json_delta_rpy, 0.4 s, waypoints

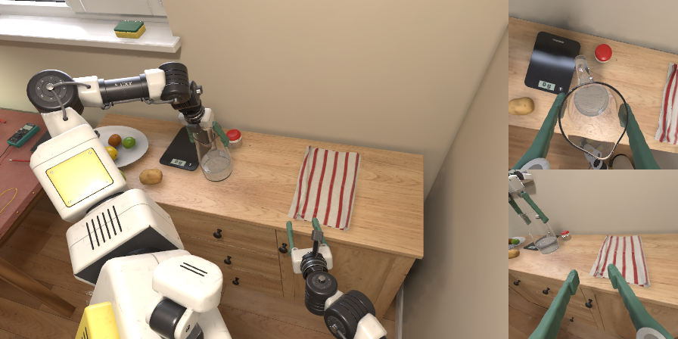R 526 229 132, 36 85 -37, 92 -39 0, 59. L 425 658 189, 17 18 -97, 73 -68 0, 108. Camera 238 -212 1038, 23 60 -77, 87 -47 -11

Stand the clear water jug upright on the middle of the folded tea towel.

{"right": {"position": {"x": -1.2, "y": -1.1, "z": 0.5}, "rotation": {"roll": 0.2, "pitch": -0.1, "yaw": 0.2}, "grip": 0.49}, "left": {"position": {"x": -1.2, "y": -2.8, "z": 23.0}, "rotation": {"roll": 0.8, "pitch": -0.7, "yaw": 0.0}, "grip": 0.80}}
